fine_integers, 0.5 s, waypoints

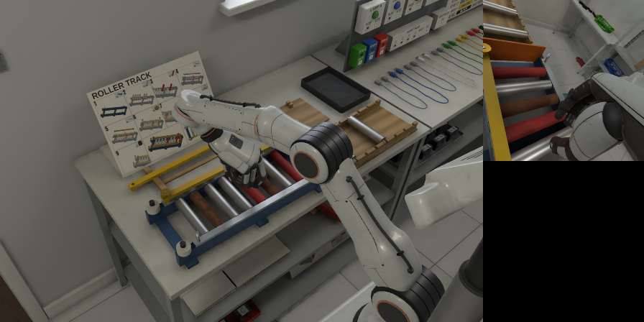R 629 18 124, 2 0 -100, -76 -65 -2, 31, tips 21 40 177, 34 93 178, 9 93 178, -14 57 93, -31 56 85. Base. Camera -125 565 1106, 58 -42 -70, -59 -81 0
62852,1806,12409,-28416,13135,-350,3143,2077,4036,17670,3388,9342,17834,856,9276,17799,-1438,5695,9350,-3055,5574,8488,0,0,0

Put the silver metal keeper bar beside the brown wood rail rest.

55154,913,10704,-22223,22143,-71,3148,2088,4023,17672,3387,9338,17836,856,9292,17806,-1447,5707,9309,-3020,5577,8490,17,-1,0
